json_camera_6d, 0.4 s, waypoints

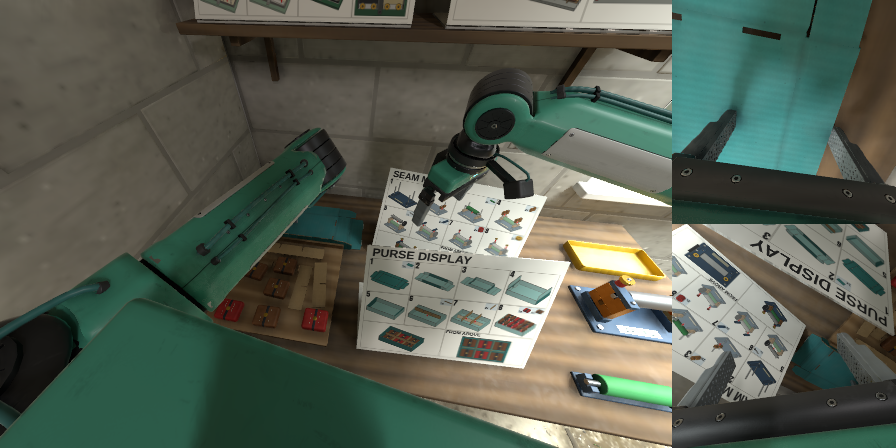R 215 -37 466, 2 55 84, -84 46 -28, 110. L -153 -54 920, 0 68 74, 16 -73 67, 99. Base. Head 17 49. Camera 1530, 0 -66 -75
{"right": {"position": [0.215, -0.037, 0.466], "rotation": [0.540, 0.696, -0.474, -0.842, 0.462, -0.279], "gripper": 0.110}, "left": {"position": [-0.153, -0.054, 0.920], "rotation": [-0.987, -0.118, 0.108, 0.160, -0.726, 0.669], "gripper": 0.099}, "base": [0.000, 0.000, 0.000], "head": [0.299, 0.848]}

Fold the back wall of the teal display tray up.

{"right": {"position": [0.214, -0.037, 0.466], "rotation": [0.540, 0.695, -0.474, -0.842, 0.462, -0.279], "gripper": 0.110}, "left": {"position": [-0.154, -0.046, 0.924], "rotation": [-0.987, -0.117, 0.108, 0.159, -0.733, 0.662], "gripper": 0.092}, "base": [0.000, 0.000, 0.000], "head": [0.301, 0.848]}
